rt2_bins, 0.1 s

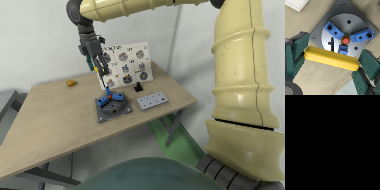R 653 11 244, 0 0 -100, -89 -46 0, 79. Base. Head -21 44. Camera 127 -30 523, 67 -26 -69, -36 -93 0

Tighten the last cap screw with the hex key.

0 132 126 127 128 127 168 96 128 128 128 128 128
